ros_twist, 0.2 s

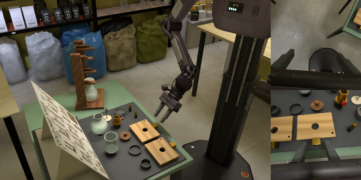R 341 -220 68, 59 -23 -77, -37 -93 0, 45. L 254 199 255, 34 -1 -94, 0 -100 1, 110. Base. Camera 1144 289 866, -64 -53 -56, -63 77 0

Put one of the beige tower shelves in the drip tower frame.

right_twist: {linear: {x: 0.003, y: -0.001, z: -0.021}, angular: {x: 0.00, y: 0.00, z: 0.00}}
right_gripper: {position: 0.045}
left_twist: {linear: {x: 0.000, y: 0.000, z: 0.000}, angular: {x: 0.00, y: 0.00, z: 0.00}}
left_gripper: {position: 0.110}
cmd_vel: {linear: {x: 0.000, y: 0.000}, angular: {z: 0.00}}
